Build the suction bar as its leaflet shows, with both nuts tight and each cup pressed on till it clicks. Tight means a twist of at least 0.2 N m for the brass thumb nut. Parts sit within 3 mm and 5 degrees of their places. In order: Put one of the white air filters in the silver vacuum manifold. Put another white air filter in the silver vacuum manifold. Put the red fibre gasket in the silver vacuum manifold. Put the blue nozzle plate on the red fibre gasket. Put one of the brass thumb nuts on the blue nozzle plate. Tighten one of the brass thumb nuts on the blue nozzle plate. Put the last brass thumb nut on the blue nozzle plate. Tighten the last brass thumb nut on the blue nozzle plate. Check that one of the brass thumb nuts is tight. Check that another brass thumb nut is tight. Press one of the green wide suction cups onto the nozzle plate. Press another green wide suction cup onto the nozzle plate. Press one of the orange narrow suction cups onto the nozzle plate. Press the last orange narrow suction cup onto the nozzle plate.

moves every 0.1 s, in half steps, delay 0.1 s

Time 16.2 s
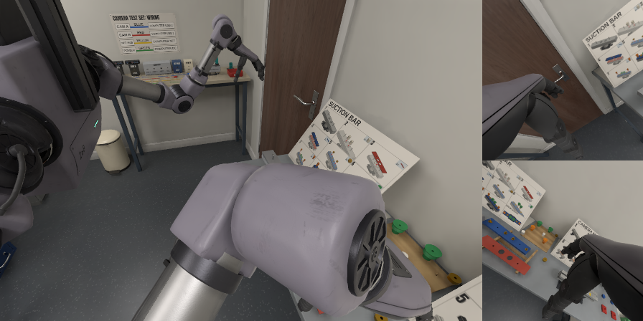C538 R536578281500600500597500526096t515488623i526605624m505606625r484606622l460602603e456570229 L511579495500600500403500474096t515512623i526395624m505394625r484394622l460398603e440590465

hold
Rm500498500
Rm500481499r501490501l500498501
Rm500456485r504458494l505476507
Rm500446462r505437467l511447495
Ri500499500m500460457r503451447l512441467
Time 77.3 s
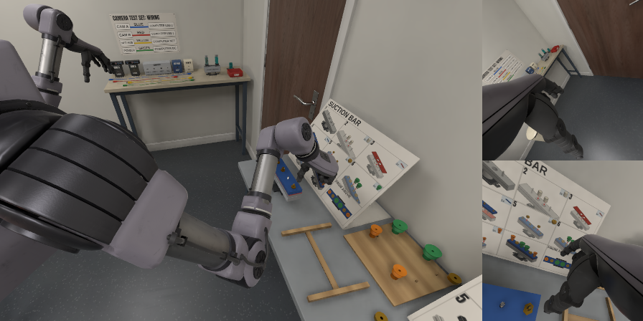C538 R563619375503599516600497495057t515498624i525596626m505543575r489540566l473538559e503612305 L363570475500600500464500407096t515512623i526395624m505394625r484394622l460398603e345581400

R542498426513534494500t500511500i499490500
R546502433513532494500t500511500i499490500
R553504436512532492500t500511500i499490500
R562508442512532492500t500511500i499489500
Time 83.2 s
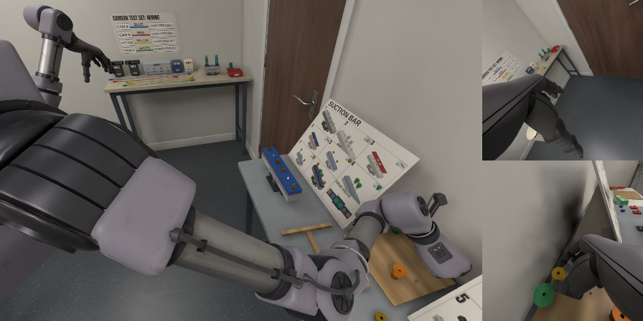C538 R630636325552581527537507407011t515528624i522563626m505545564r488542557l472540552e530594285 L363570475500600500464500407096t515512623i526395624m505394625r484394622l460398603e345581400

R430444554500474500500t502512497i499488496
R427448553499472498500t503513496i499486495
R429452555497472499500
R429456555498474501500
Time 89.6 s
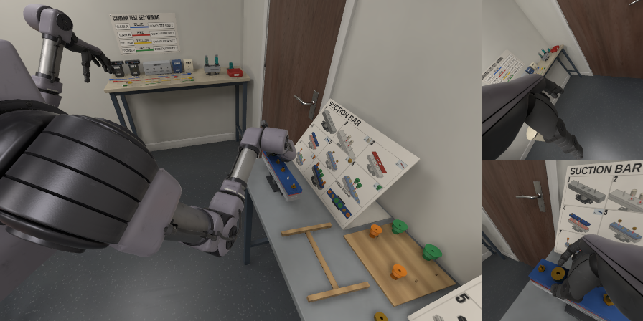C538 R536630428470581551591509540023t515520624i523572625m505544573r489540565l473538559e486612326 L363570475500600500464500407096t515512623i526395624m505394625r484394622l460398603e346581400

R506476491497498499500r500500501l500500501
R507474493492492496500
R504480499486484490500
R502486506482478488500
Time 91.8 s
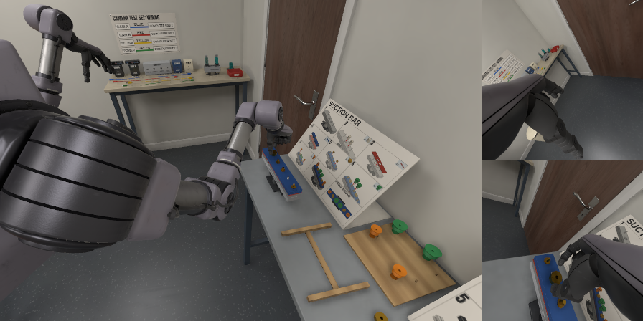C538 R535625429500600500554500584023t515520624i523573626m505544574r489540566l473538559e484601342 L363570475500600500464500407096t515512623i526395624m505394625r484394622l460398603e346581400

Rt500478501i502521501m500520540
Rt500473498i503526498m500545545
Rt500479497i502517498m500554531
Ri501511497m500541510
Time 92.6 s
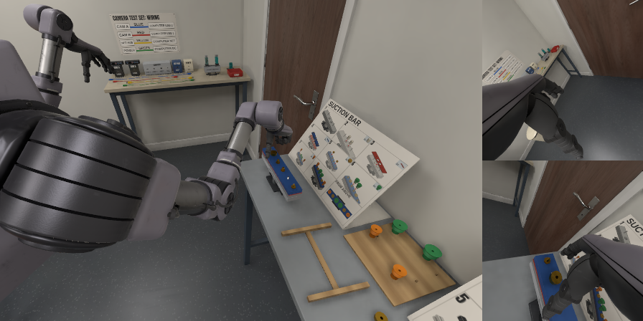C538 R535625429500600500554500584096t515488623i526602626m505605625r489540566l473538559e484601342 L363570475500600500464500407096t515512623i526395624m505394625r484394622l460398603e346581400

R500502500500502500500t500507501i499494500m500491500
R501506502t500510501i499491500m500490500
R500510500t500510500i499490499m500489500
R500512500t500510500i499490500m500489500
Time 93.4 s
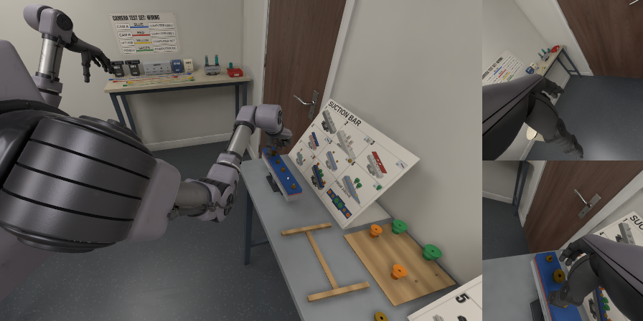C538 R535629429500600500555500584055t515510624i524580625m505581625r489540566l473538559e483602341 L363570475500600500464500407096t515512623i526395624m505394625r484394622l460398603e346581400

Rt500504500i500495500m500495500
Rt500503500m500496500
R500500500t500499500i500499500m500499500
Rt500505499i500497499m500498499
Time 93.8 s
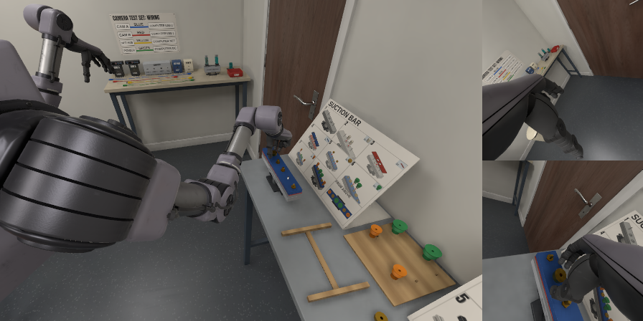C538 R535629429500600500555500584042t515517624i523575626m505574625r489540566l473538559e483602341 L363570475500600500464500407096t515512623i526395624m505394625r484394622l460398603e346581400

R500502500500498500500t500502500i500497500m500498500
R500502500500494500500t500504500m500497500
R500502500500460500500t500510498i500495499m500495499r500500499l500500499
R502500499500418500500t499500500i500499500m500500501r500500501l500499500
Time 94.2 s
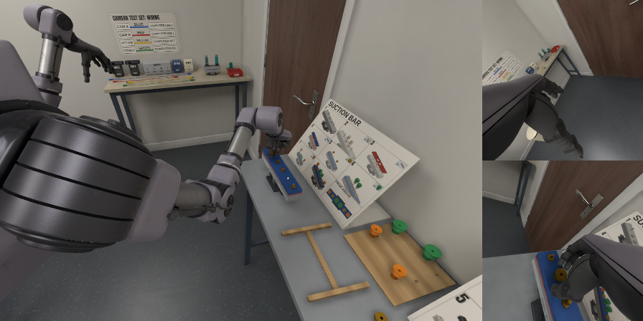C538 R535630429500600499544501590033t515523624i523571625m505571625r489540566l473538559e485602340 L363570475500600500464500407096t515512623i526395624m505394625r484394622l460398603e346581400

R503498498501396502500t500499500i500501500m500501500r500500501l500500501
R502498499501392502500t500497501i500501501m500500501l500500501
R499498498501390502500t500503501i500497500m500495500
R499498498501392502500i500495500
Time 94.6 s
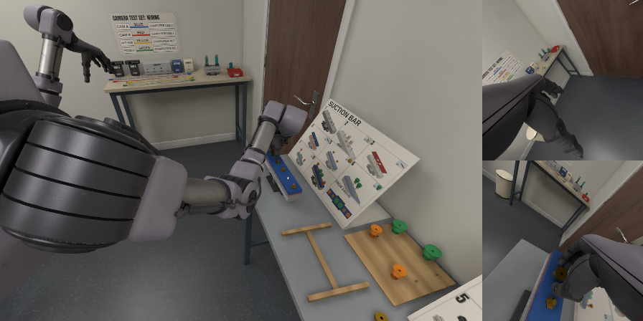C538 R535630429501600499466501594032t515523624i523570625m505570626r489540567l473538560e501594342 L363570475500600500464500407096t515512623i526395624m505394625r484394622l460398603e346581400

R502496499501424502500t500505500i500495500m500495500
R500496500501468502500t500506500i500495500m500496500
Rt501506498i500498499m500497499r500500499l500500499
R499500498498506501500t501516495i499493498m500494497r500500497l500500498
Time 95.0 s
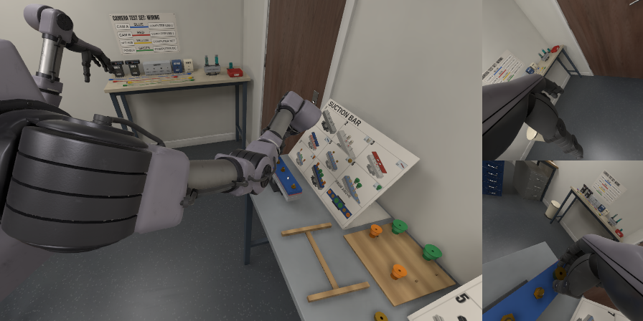C538 R535629429500600500436500577022t515528625i522565625m505564625r489540566l473538560e505585348 L363570475500600500464500407096t515512623i526395624m505394625r484394622l460398603e346581400

R501500502498542501500t503524491i499489496m500490495l500500497
R499500503500582500500t502520493i499490497r500500497
R498500501502602499500t503521492i499488496m500493497r500500497l500500498
R499500503502610499500t504524491i499487496m500492497r500500497l500500498
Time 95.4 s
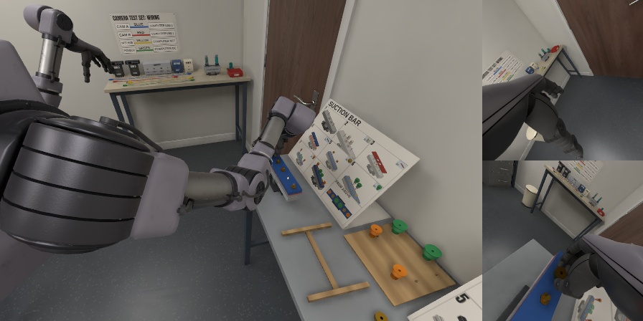C538 R535630429500600499483501599017t514531623i522565625m505562624r489540562l473538557e498597340 L363570475500600500464500407096t515512623i526395624m505394625r484394622l460398603e346581400

R499500503502610499500t505526490i499486495m500491496r500500497l500500498
R501498504500610500500r500500497l500500498
R501498504499612498500t505525491i499487496m500492497l500501498
R502498506499610498500t505524491i499489496m500493497r500501498l500501498
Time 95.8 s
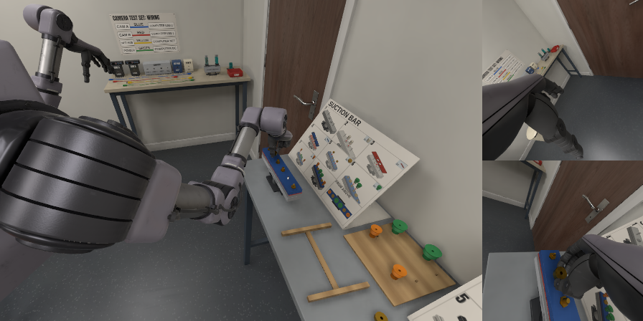C538 R535630429498600500561501579017t514530624i522564624m505561623r489540559l473538554e483602342 L363570475500600500464500407096t515512623i526395624m505394625r484394622l460398603e346581400

R502498506501612497500t504523492i499490497m500494498r500501498l500501498
R503498505498610497500t505521492i499491497m500495498l500501498
R503498505498608497500t505520493m500496499r500501499
R503500505499604498500t505518494i499493498l500501499
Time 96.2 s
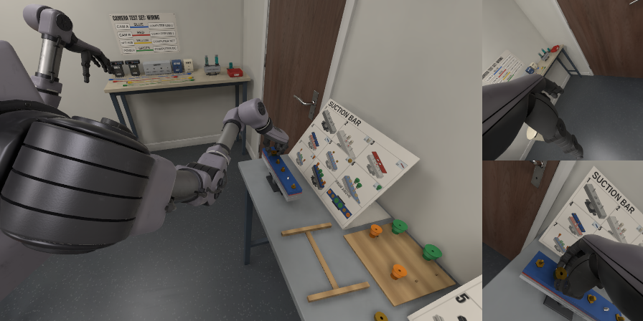C538 R535630429499600500600501509018t513530624i522563624m505561623r488541557l472539552e477592353 L363570475500600500464500407096t515512623i526395624m505394625r484394622l460398603e346581400

R505498504499574498500t502509498i500497499m500498499
R505498504499528498500t501500500i500501500m500500499r500499500l500499501
R504498502499474498500t501500500m500501500l500499501
R502500503500426500500i500502500
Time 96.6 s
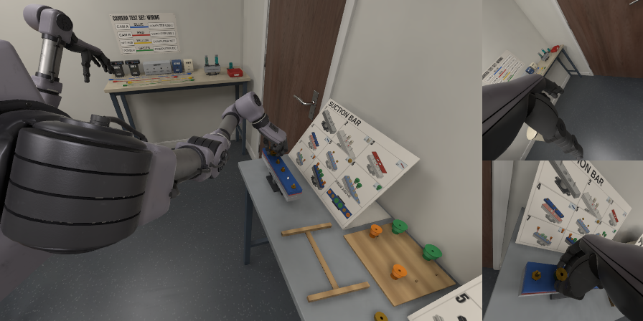C538 R535630429499600500599501486022t512527624i522564624m505563624r488541557l473539552e478586358 L363570475500600500464500407096t515512623i526395624m505394625r484394622l460398603e346581400

R500500500500400500500t501501500m500501500
R499500498500392500500t500500499i500503500m500501499
R501500497502390499500t500496500i501506501m500505500r500500502l500500501
R502500499502392499500t501495500m500506501r500499505l500499504
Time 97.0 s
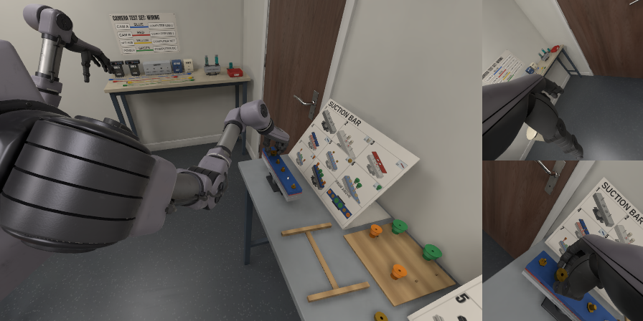C538 R535630429500600500581501559026t513525624i522568624m505565623r488541557l473539552e479600345 L363570475500600500464500407096t515512623i526395624m505394625r484394622l460398603e345581400

R500500500500390500500t502496501m500505502r500499506l500499505
R500500500501390502500t501499500m500503501r500500506l500499505
R500498500501390502500r500500504
R501498497501390502500t500502500r500500503l500500502
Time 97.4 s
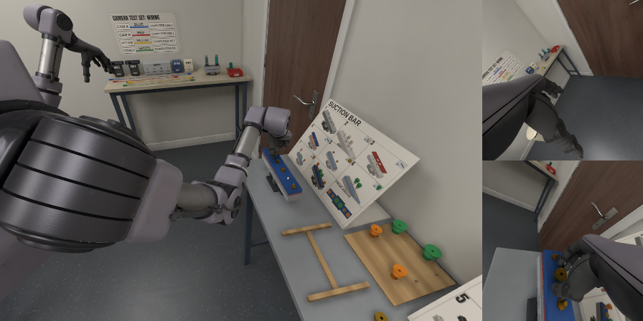C538 R535630429501600499510500599034t515522624i523571625m505570625r489540564l473537558e492601339 L363570475500600500464500407096t515512623i526395624m505394625r484394622l460398603e345581400

R499500498499390503500t500505500i500497500m500496500
R500500500499392503500i500496500
R502496499501418504500t500504500i500496500m500496500
R502496499501462504500t500504500i500496500m500496500
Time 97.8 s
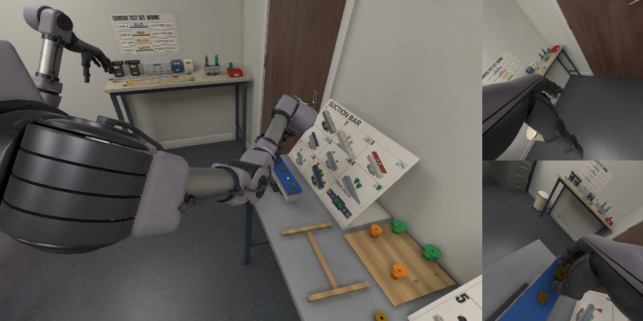C538 R535629429501600500440500580025t515527624i522567625m505566625r489540566l473538559e505586347 L363570475500600500464500407096t515512623i526395624m505394625r484394622l460398603e345581400

Ri500496500
Rt501503500i500499500m500499500
R498500501500532500500t502516495i499493498m500494497r500501498l500500498
R498502501499576498500t503528489i499487495m500489494r500500497
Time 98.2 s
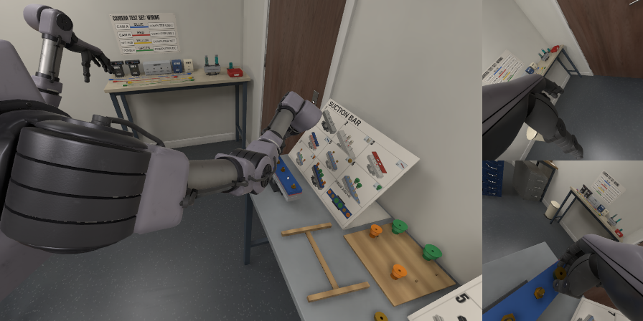C538 R535629429500600500444500583019t515530624i522565625m505562624r489540565l473538559e505588346 L363569475500600500464500407096t515512623i526395624m505394625r484394622l460398603e346581400

R494504499500602500500t503528488i499486495m500489495r500500497l500500497
R497502502501610502500t505526490i499485496r500500497
R498500504501610502500i499486496r500500497l500500498
R498500504500612500500t506525491m500491497r500500497l500500498
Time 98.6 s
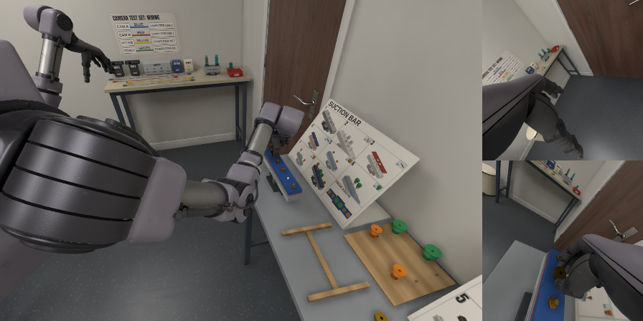C538 R535630429499600500520500598016t513531624i522564625m505560623r489540561l473538556e491601339 L363570475500600500464500407096t515512623i526395624m505394625r484394622l460398603e346581400

R498500504499610498500t505523492i499489497m500493498r500500497l500500498
R499500506499612498500t505519494i499491498m500495499r500501497l500501498
R500502507499610498500t505516495i499493498m500497499l500501498
R500502507499610498500t505513496i500495498m500499499r500501498l500501498
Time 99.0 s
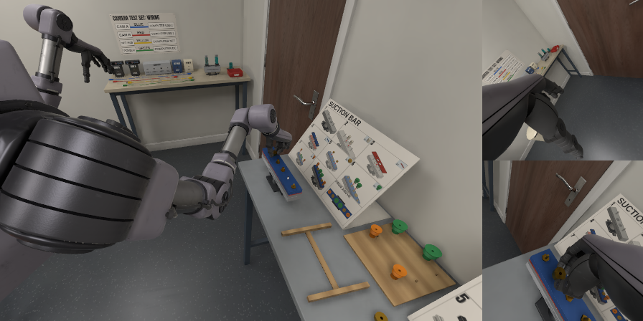C538 R535630429498600500586501550017t513529624i522563625m505560624r488541558l473538553e478599346 L363570475500600500464500407096t515512623i526395624m505394625r484394622l460398603e346581400

R502500506499606498500t505511497i500498499m500501500r500501499l500501498
R502500506499604498500t505510498i500499500m500501501r500501499
R502500506499582496500t506517496i500496499m500498500l500501499
R504498502499542496500t506521494i499492498m500494498r500501500
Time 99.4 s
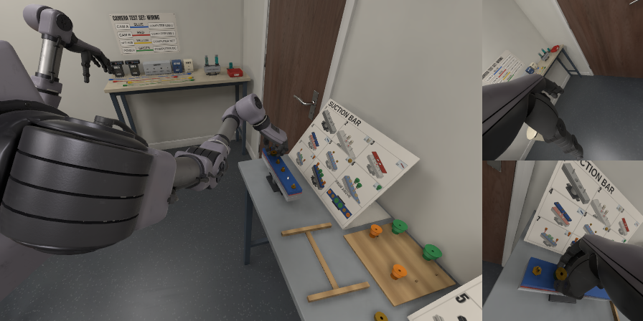C538 R535630429499600500599501486019t513529624i522564625m505562624r488542556l472539551e478589356 L363570475500600500465500407096t515512623i526395624m505394625r484394622l460398603e346581400

R504498502i499493498
Rt506518494r500501500
Rt506517495i499494498
R501498502m500495498
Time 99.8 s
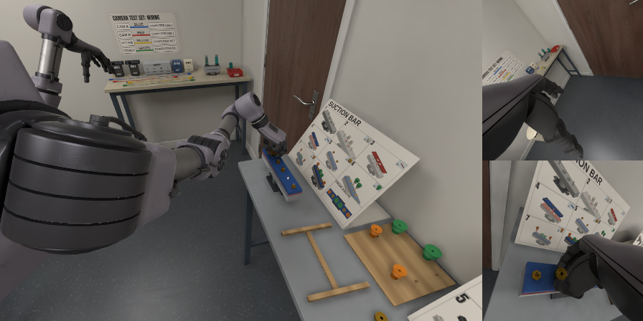C538 R535630429500600500597500475018t514529624i522563625m505561624r488543556l472540551e479583360 L363570475500600500464500407096t515512623i526395624m505394625r484394622l460398603e346581400

Rt505517495
hold
hold
R501500502
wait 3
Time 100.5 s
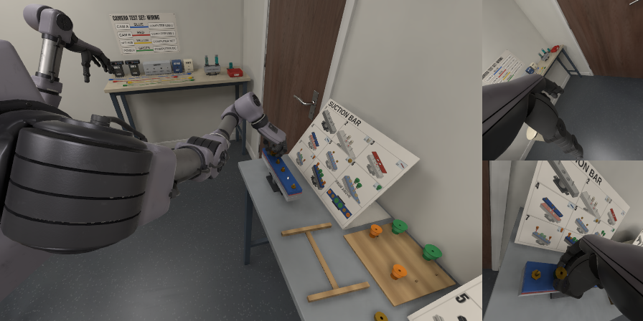C538 R535630429500600500597500475018t515530624i522564625m505562624r488543556l472540551e478584359 L363570475500600500464500407096t515512623i526395624m505394625r484394622l460398603e346581400

R504498502500498500500t503512497i500495499m500496499
R505498504500490500500t501504499i500498499m500499499
R506498506500454500500t500499500i500501500m500501500
R503498505500416500500
R501500502500396500500i500502500
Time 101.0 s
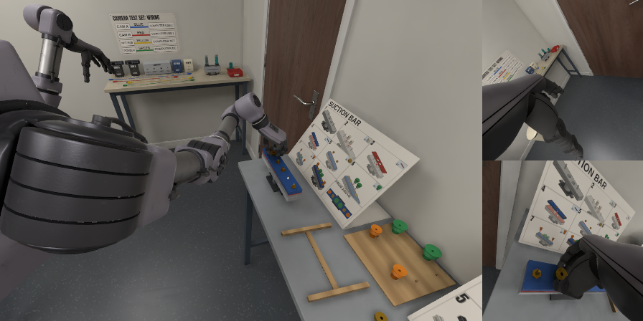C538 R535630429499600500600501499022t515527624i522564625m505563625r488543556l472540551e477592353 L363570475500600500464500407096t515512623i526395624m505394625r484394622l460398603e346581400

R502500499500392500500t500501500i500502500m500501500
R501500497502390499500t500498500i500503500m500503500
R502500499502388499500t499496500i500505501m500508500r500499503l500499502
R502498499500390500500t499495499i500504500r500499505l501498505
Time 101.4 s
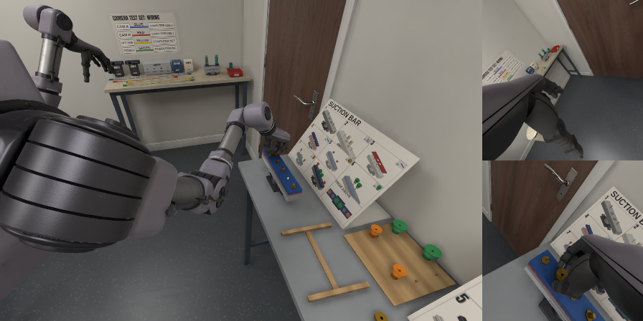C538 R535630429500600499570501571026t515526625i522567625m505565625r488543556l472540551e482602342 L363570475500600500464500407096t515512623i526395624m505394625r484394622l460398603e346581400

R500498500501388502500t500497500i500503500r500499505l501498506
R500498500501390502500t500499500r500499505l500499505
R500498500501392502500t500502500i500499500m500499500r500498505l500500504
R502498499501390502500t500506500i500496500m500496500
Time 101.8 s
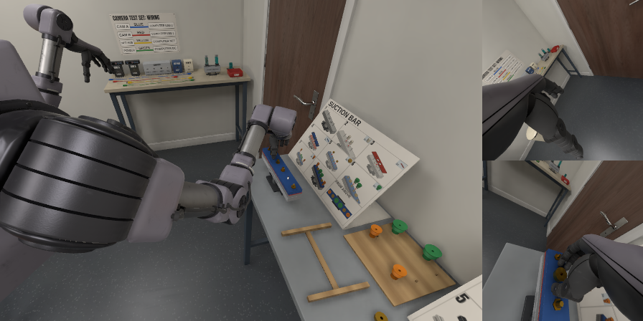C538 R535630429501600499494501600034t515522624i523571625m505571625r489541563l473538557e497597340 L363570475500600500464500407096t515512623i526395624m505394625r484394622l460398603e345581400

R502496499502396503500t500505500r500499502
R501496497501430504500t500504500i500496500m500496500
R499498498499470503500t500504500i500496500m500496500
R497502499498494501500t500504500i500496500
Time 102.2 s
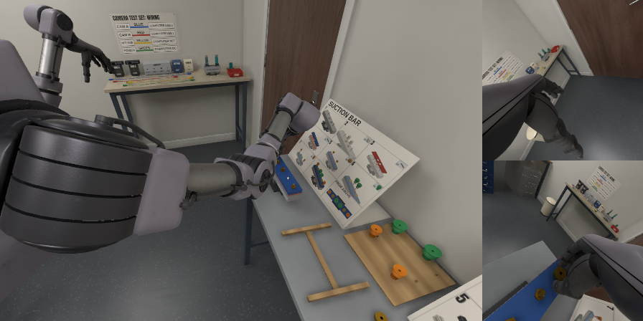C538 R535629429500600500437500578024t515527624i522566625m505567625r489540566l473538559e505585348 L363570475500600500464500407096t515512623i526395624m505394625r484394622l460398603e346581400

R500500500500508500500t500504499i500498500m500499500
R500500500500546500500t502517494i499492497m500494497r500500498l500500498
R500502500500586500500t503529489i499487495m500489495r500500497
R496502501500606500500i499486495r500500497l500500497
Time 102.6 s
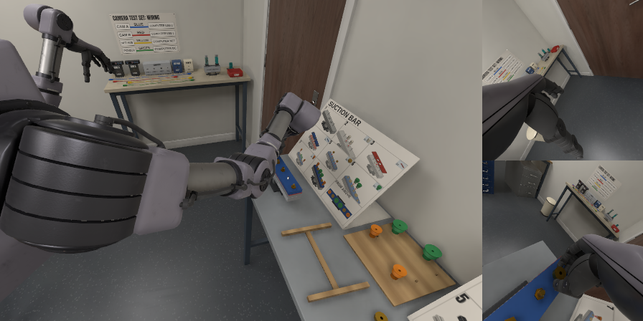C538 R535630429500600500456501590018t514531623i522565625m505562623r489540565l473538558e501594342 L363570475500600500464500407096t515512623i526395624m505394625r484394622l460398603e346581400

R498500504500610500500t505527489i499484495m500490496r500500497
R498500504500612500500r500500497l500500498
R499500506502612499500t506526490i499486496m500491497r500500497l500500498
R501500504502612499500t506524491i499487496m500493497r500500497l500500498
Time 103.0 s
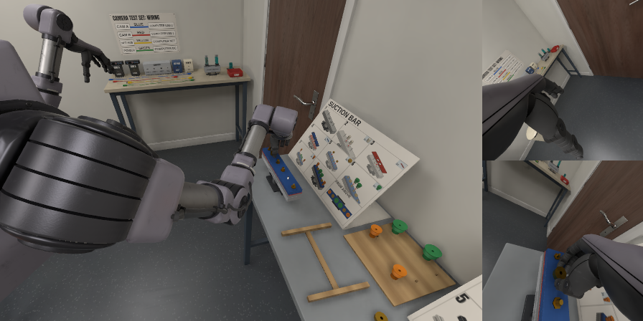C538 R535630428499600499536501593016t513531624i522564625m505561623r489540561l473538555e486602340 L363570475500600500464500407096t515512623i526395624m505394625r484394622l460398603e346581400

R501500504499610498500t506521493i499490497m500495499r500501497l500501498
R502500506499612498500t506518494i499492497m500497499l500501498
R502500506499612498500t505515495i499493498m500498499r500501498l500501498
R502500506498606497500t505514496i500495499m500499500r500501499l500501498
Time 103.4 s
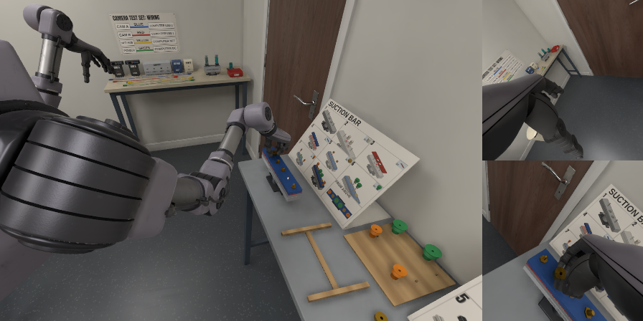C538 R535630429498600500593501536017t513530624i522563625m505561623r488541557l473539553e477596350 L363570475500600500464500407096t515512623i526395624m505394625r484394622l460398603e346581400

R502500506498602497500t505513497r500501499
R503500505499568498500t502506499i500498499m500499500l500500501
Rt500501500i500500499m500499500r500499501
R504500502500474500500t501500500i500501500m500500499
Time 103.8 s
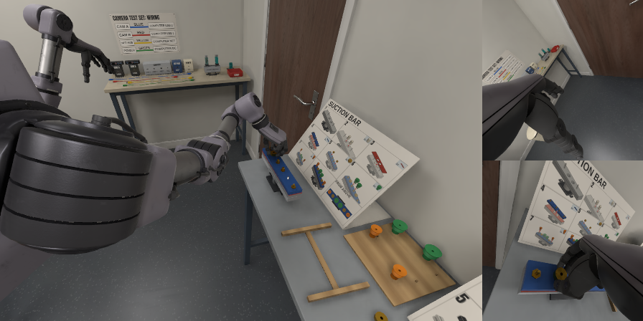C538 R535630429499600500597501477019t513528624i522563624m505562624r488542556l472539552e479583359 L363570475500600500464500407096t515512623i526395624m505394625r484394622l460398603e346581400

R502500503500426500500i500501500
R500500500500400500500t501501499i500502500m500500499
R500500500502394499500t500500499i500503500m500501499
R500500500502390499500t500495499i501506500m500506500r500500501l500499501
